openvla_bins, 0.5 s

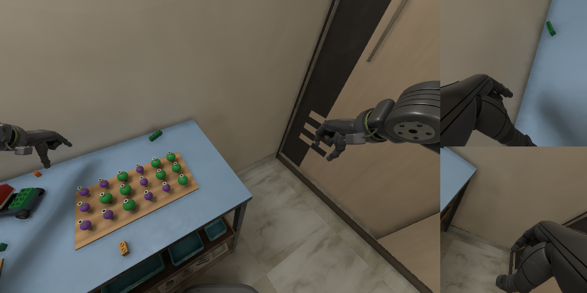R 270 8 438, 1 70 71, -17 -70 69, 26, tips 13 13 105, 13 66 105, 5 37 62, -8 33 56, -18 33 50. L -516 24 538, -13 68 72, -12 71 -70, 54, tips 13 6 105, 13 -84 105, 5 -36 63, -8 -34 55, -18 -33 50. Base. Head 0 46. Camera 524, 0 -70 -72

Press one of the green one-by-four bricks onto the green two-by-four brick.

128 128 128 128 128 128 81 128 128 128 128 128 128 128 128 128 128 128 128 128 128 128 198 97 187 132 141 165 171 128 128 128 128 128 128 128 128 128 128 128 128 128 128 128 128 128 128 128 128
